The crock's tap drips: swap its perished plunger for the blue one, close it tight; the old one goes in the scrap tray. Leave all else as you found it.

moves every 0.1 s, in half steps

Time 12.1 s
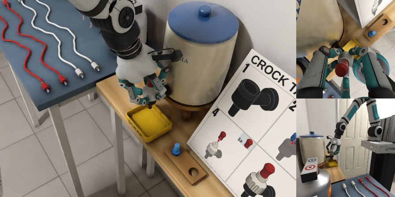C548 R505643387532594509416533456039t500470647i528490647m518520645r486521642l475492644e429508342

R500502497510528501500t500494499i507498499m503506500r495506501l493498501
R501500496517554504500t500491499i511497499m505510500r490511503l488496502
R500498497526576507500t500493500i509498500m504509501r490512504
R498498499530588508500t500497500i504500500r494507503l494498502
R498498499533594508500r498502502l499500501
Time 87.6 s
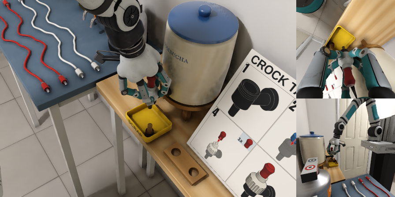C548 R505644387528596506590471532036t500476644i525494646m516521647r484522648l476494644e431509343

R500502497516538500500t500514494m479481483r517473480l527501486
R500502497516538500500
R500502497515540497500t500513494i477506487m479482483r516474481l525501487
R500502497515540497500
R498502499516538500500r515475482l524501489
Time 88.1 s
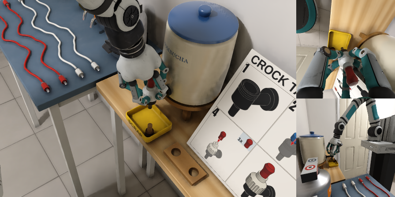C548 R505644387528596506596473489036t500476644i525493647m517521647r485522647l476494643e431509343

R498502499516538500500m478482482
R498502499517540499500m477482482r515474481
R498502499514536499500i476508485m476482482l524500489
R498500499510524498500
R498500499508516497500i475509484m474482481r514473482l524499489
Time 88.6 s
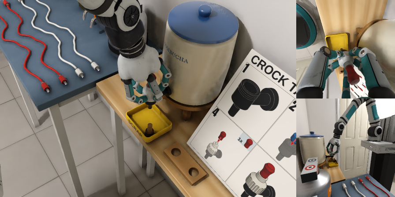C548 R505644387528596506589477460036t500476645i525492647m518521647r487522646l477494643e431509343

R498502499508514497500
R498502499508514497500
R498502499508514497500i476509485m473482480r513473482l524499490
R500502500507514498500
R500502500507516498500
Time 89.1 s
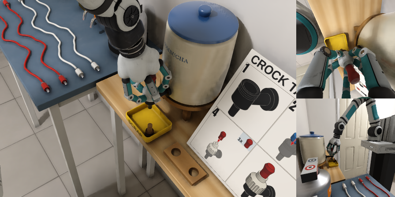C548 R505644387528596506583479448036t500475645i525492647m519520647r488523646l476495643e431509343

R498498499500500500500i476510485m472483480r512472482l524497490
hold
Ri477511485m471484479r511472482l524496490
hold
hold
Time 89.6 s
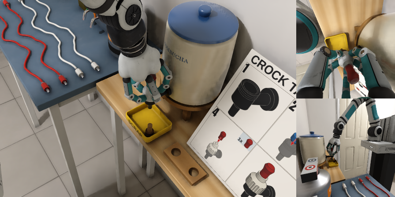C548 R505644387527596506584479450036t500475645i525492647m517521647r487522646l476494644e431509344

R498500499t500513495i479510487m476481481r513477485l521501492
Rt500506498i490505495m493490495r505488495l510500497
R498502499503502497500t500500499i500501500m503499501r500501500l500501500
Rt500500499i501500500m503499501l499500500
R500504500t500499500m503499500r499500500
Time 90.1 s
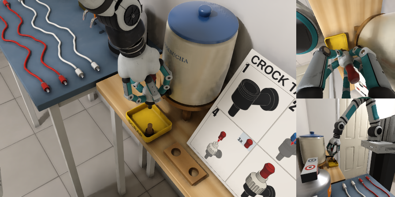C548 R505644387528596506584479449039t500473645i527492648m515525647r487524646l475494644e431509343

R500506500501500498500t500499500m503498500r499500500l500499500
Rt500498500i501500500m504499500r499500500l499499500
R498500499t500494500i506498499m506503499r495504499l495497500
R497486497501498498500t500492500i509497499m506505499r493505499l491495501
R497466495t500494501i507498500m503505500r492505500l490495502
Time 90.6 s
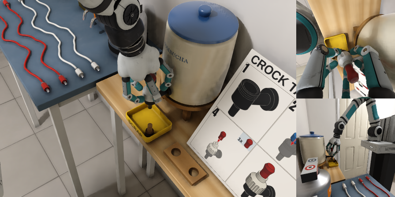C548 R505642387528596507584479449052t500466645i532490646m522527646r481528646l468490645e430508343

R495442493501500498500i503499500m500503500r496502501l495497502
R494426492503500497500m499501500r499500501l500500501
R492422491503500497500m499500500
R492424485
R495438456500500503500
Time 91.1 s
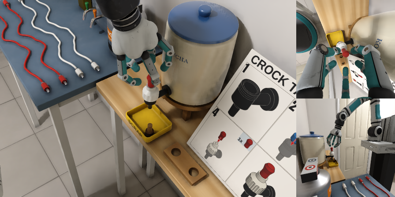C548 R503623384530595508583478449055t500465646i534489647m521529647r479529647l466489646e417504334

R497456421500500506500
R499470401499500507500
R498478398498500509500
R497482405496500507500
R495484417496500507500
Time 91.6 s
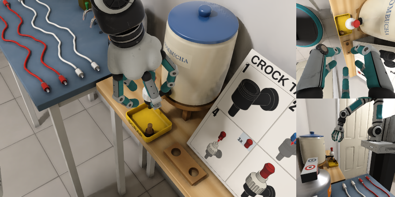C548 R502615359524597508585483449055t500465646i534489647m521529647r479529647l467489646e406503325

R496488438
R498490459497502503500
R500494479
R501498493499500502500
hold
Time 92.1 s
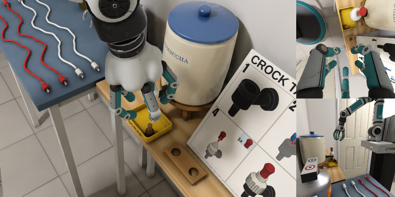C548 R502614351521597507585485449055t500465646i534489647m521529647r479529647l467489646e403503324

hold
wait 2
R500500497
R503500497
hold
hold
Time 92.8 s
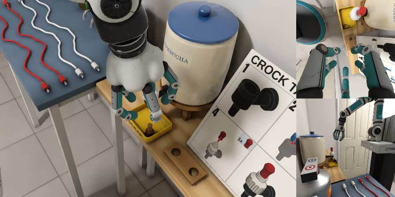C548 R502614351521598507585485449055t500465646i534489647m521529647r479529647l467489646e403503325

hold
hold
R498500499
hold
hold
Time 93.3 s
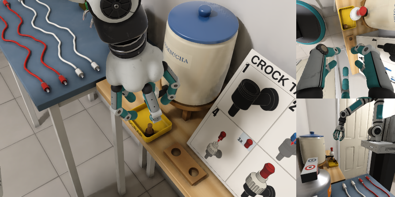C548 R502614351521598507585485449055t500465646i534489647m521529647r479529647l467489646e403503325

hold
hold
hold
hold
hold
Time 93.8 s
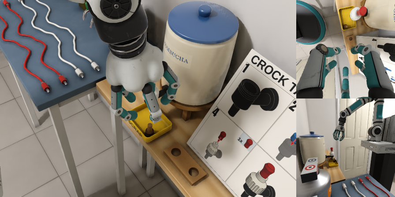C548 R502614351521598507585485449055t500465646i534489647m521529647r479529647l467489646e403503325

done
